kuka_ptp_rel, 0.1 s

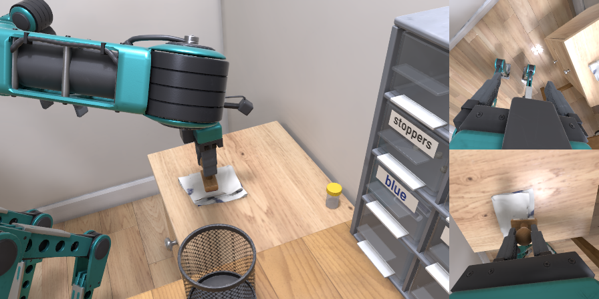R joints 65 79 -93 107 77 -65 -103, 359 -396 95, 0 0 -100, -71 -70 0, 30. L joints 50 3 -65 103 51 -115 81, 344 -41 178, 0 0 -100, 0 -100 0, 94. Torso joints 55. Camera -202 -725 633, 71 36 -61, 41 -91 -6

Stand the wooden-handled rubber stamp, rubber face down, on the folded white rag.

R: PTP_REL {A1 0.02, A2 -1.96, A3 0.38, A4 -1.97, A5 0.25, A6 -0.35, A7 -0.09}
R: GRIP(0.0)
